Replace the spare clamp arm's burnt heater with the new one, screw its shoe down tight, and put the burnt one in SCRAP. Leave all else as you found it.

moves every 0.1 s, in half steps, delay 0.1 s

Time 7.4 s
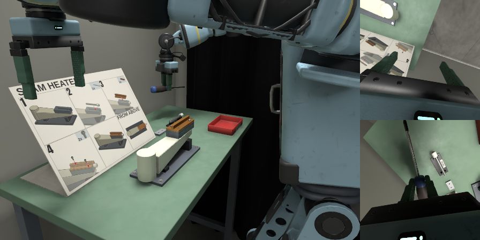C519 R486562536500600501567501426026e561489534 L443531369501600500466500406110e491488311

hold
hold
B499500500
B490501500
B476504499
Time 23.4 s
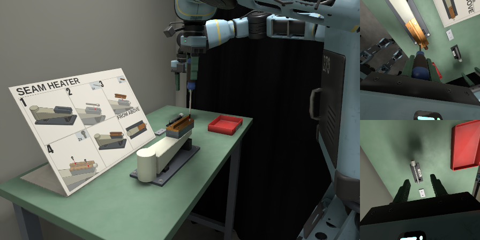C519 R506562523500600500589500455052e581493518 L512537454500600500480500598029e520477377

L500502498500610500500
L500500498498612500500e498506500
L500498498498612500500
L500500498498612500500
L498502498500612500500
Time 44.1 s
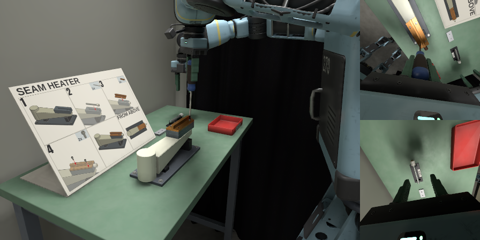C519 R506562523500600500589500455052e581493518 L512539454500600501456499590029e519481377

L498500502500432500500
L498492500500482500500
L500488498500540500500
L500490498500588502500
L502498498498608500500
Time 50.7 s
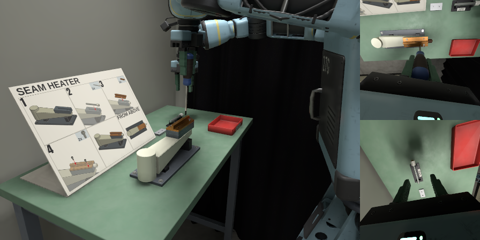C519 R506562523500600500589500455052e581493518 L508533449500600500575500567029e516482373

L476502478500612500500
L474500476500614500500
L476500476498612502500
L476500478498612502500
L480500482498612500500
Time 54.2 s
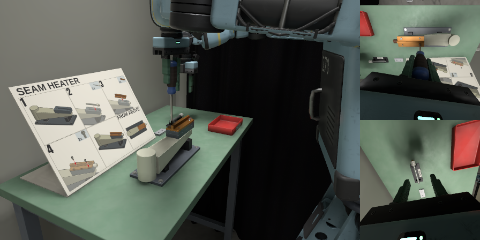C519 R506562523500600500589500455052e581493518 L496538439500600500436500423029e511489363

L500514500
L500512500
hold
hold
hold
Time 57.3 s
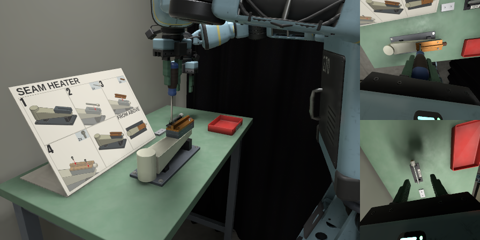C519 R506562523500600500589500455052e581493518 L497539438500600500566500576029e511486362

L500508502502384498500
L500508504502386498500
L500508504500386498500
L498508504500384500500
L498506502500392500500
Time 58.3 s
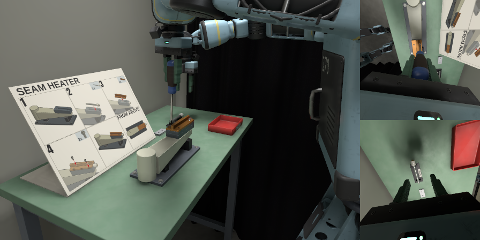C519 R506562523500600500589500455052e581493518 L497538439500600500433500575029e512483363

L500500498498612500500
L500502498498612500500
L500502498500612500500
L500500496500612500500
L498500496500612502500
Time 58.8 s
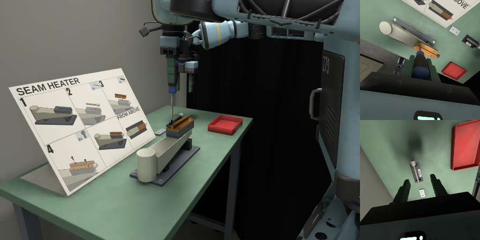C519 R506562523500600500589500455052e581493518 L497538439500600500531500595029e511485363

L498500498498612502500
L498500500498610500500
L498500500498610500500
L496502500500614500500
L496502500500612500500
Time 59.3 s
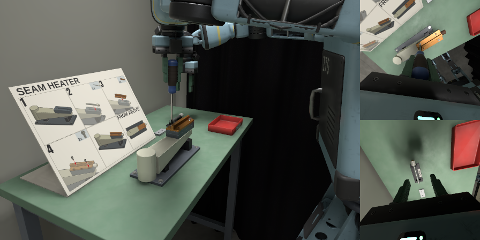C519 R506562523500600500589500455052e581493518 L496537438500600500598500521029e511487362

L496500500498612500500
L498498502498612502500
L498500502498614500500
L498500502498614500500
L498500502500612500500
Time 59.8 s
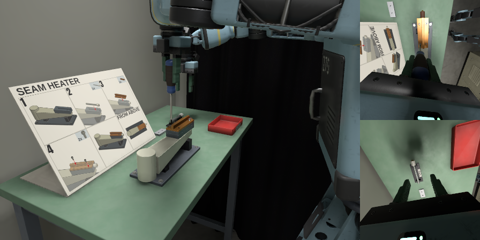C519 R506562523500600500589500455052e581493518 L495538438500600500566500425029e511488363

L500500502500612500500
L502502502498614500500
L502500504498612502500
L502500504500604502500
L500502502500572500500
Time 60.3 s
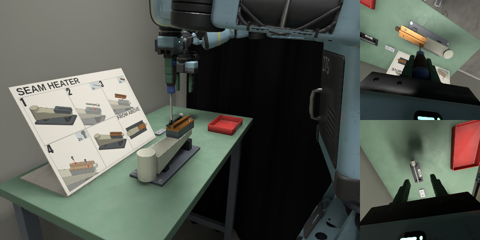C519 R506562523500600500589500455052e581493518 L495538439500600500467500406029e511489364

L500506500498538500500
L500510500
L500514500500504500500
hold
hold
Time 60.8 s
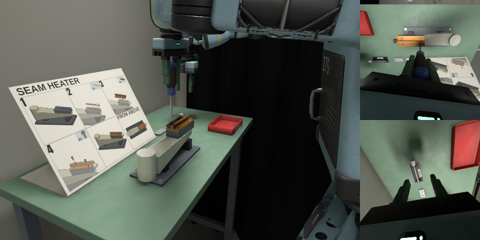C519 R506562523500600500589500455052e581493518 L495539439500600500436500423029e511490364

hold
L498506498500452500500
L498508498500404500500
L498508498500384500500e500494498
L498508496500384500500e500494496
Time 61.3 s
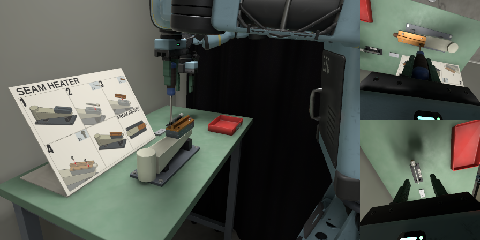C519 R506562523500600500589500455052e581493518 L495539439500600501465500406029e511490363

L498508496502386498500e499498494
L500508496502384498500
L502508498500382500500
L502508498500384500500
L502508498500384500500
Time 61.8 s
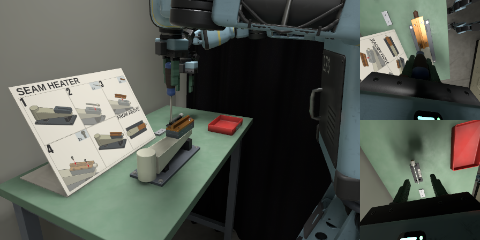C519 R506562523500600500589500455052e581493517 L495539438500600501565501424029e511488363

L502508498500384498500
L502508498500384498500
L502508500500384500500
L504508500500384500500
L504508500502382500500
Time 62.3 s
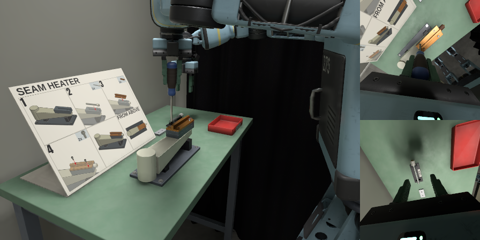C519 R506562523500600500589500455052e581493517 L496539438500600500598500521029e511488362

L502508500502384498500
L500508502500386498500
L500508504500384498500
L502508504500384500500
L500508502502384500500
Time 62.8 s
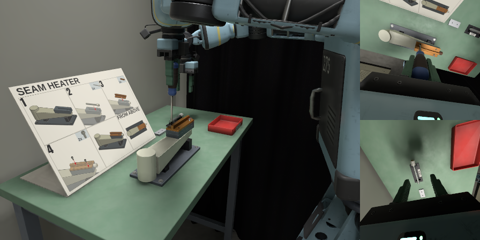C519 R506562523500600500589500455052e581493517 L497539439500600500529500596029e511487363

L500508502502384500500
L498508502502384498500e502492502
L498506504500392498500
L498500502500430500500
L500492500500482500500
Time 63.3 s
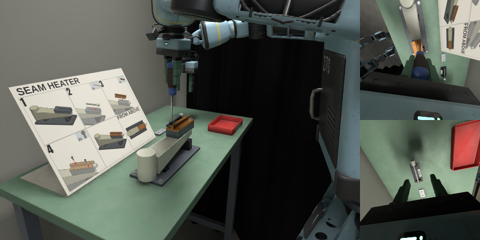C519 R506562523500600500589500455052e581493517 L497539439500600500431500572029e512484364

L500488498500542500500
L502490498500588500500
L502498498498608500500
L500502498498610502500
L500502498498612502500
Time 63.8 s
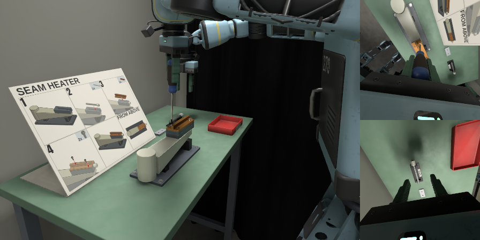C519 R506562523500600500589500455052e581493517 L497537439500600500468500595029e512484363

L500500496498612500500
L500500496500612500500
L498500498500610500500
L498500498498612500500
L498500498498612500500
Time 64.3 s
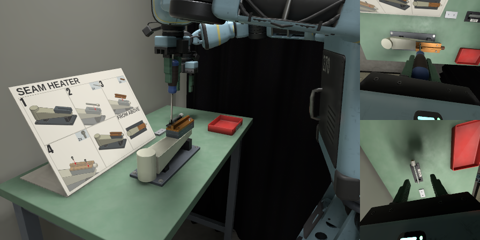C519 R506562523500600500589500455052e581493517 L497538438500600501567500575029e511486362

L496502500500612500500
L496500500500612500500
L496500500498612502500
L498500500498612502500
L498500502498614500500
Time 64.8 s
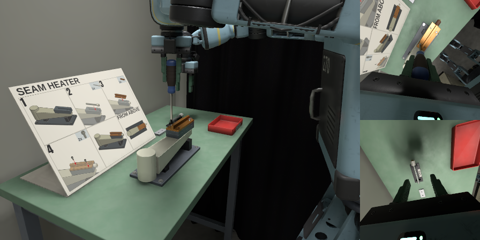C519 R506562523500600500589500455052e581493517 L496538438500600500598500479029e511487362

L498500502498612500500
L498500502500612500500
L500500502500612500500
L500500502498612500500
L500500504498612502500
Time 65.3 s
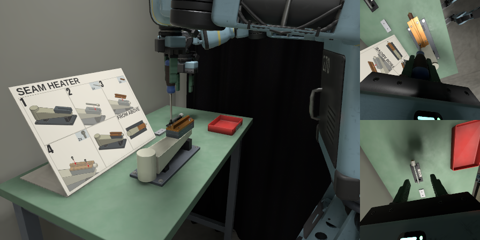C519 R506562523500600500589500455052e581493517 L495538438500600501530501405029e511489363

L500500504498612502500
L502500504498606500500
L500502502500572500500
L500506500500538500500
L500510498500514500500
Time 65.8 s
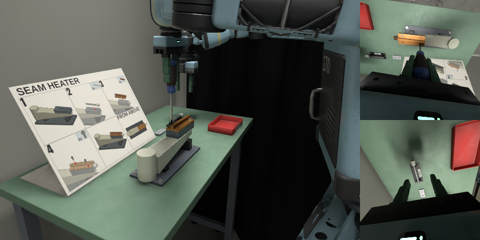C519 R506562523500600500589500455052e581493517 L495538439500600500441500419029e512489364

L500514500
hold
L500506500
hold
hold
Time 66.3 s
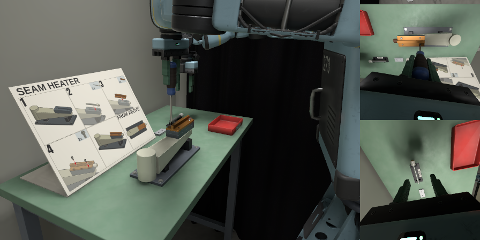C519 R506562523500600500589500455052e581493517 L495539439500600501436500423029e511490364

L498508498500452500500
L498508498500404500500
L498508496500388498500
L498508496500384498500
L500508496500384500500
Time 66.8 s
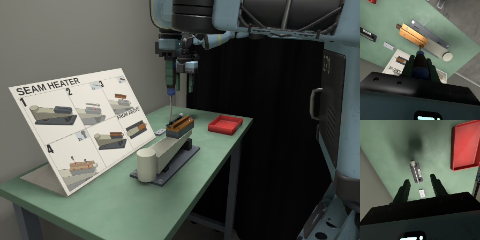C519 R506562523500600500589500455052e581493517 L495539439500600501496501400029e511490363

L502508496500384500500
L502508496500384500500
L502508496500384498500e498494496
L502508498500386498500
L502508498500384498500
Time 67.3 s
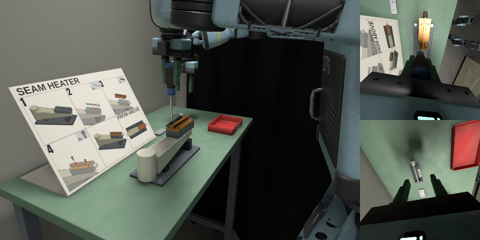C519 R506562523500600500589500455052e581493517 L496539438500600501586500449029e511489362

L504508498500384500500
L504508500500384500500
L502508500500384498500
L502508500502382498500
L502508502500384500500
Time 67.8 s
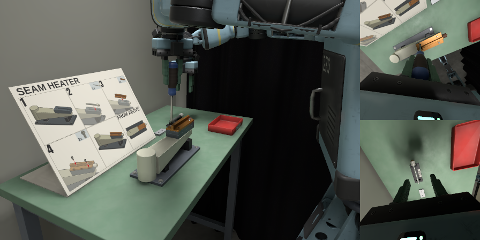C519 R506562523500600500589500455052e581493518 L496539438500600501586500551029e511488362

L502508502500384500500
L502508502500386500500
L500508502502384498500
L500508502502384498500
L498508504500384498500
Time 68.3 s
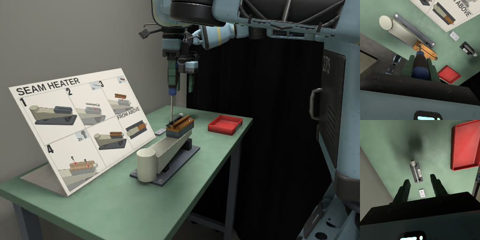C519 R506562523500600500589500455052e581493518 L497539439500600501497499600029e511487363

L498508504500384500500
L498506502500392500500
L498500500500432500500
L500492500500482500500
L500488498500540500500
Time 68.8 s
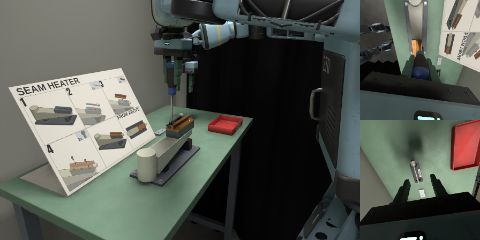C519 R506562523500600500589500455052e581493518 L496539439500600500424500565029e512486363

L502490498498588502500
L502498498498608502500
L502500498498612500500
L500500496498610500500
L500502498500612500500
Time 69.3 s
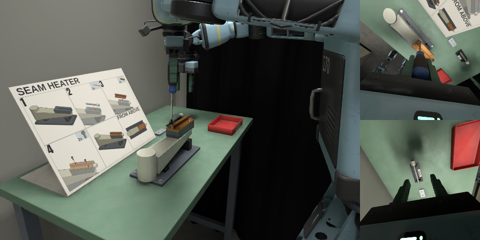C519 R506562523500600500589500455052e581493518 L497537439500600500499500600029e512486363

L498502498500612500500
L498500498498612500500
L498500498498612502500
L498500498500610500500
L498500498500610500500
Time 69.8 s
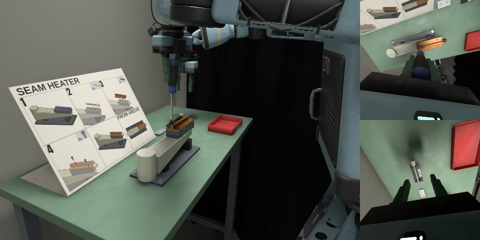C519 R506562523500600500589500455052e581493518 L496537438500600500587500550029e511487362

L496500498498612500500
L496502500498612502500
L498500502498612500500
L498500502498614500500
L498500502500614500500
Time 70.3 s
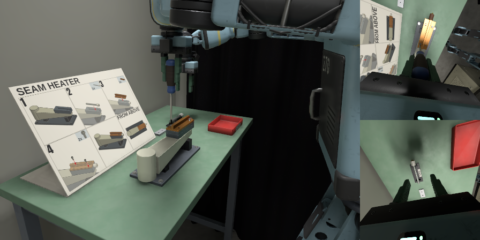C519 R506562523500600500589500455052e581493518 L496537438500600500586500450029e511488363

L500500502500612500500
L498500502498612500500
L498500504498612502500
L500500504498612502500
L502500502498614500500
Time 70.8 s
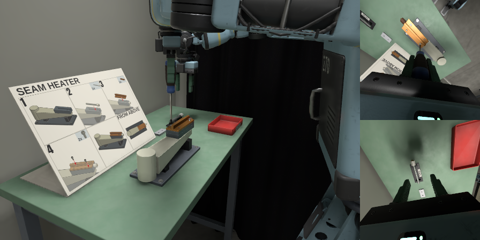C519 R506562523500600500589500455052e581493518 L495537439500600500499500400029e511489363

L502500502498606500500
L500502502500572500500
L500506500500536500500
L500510500500514500500
L500514500
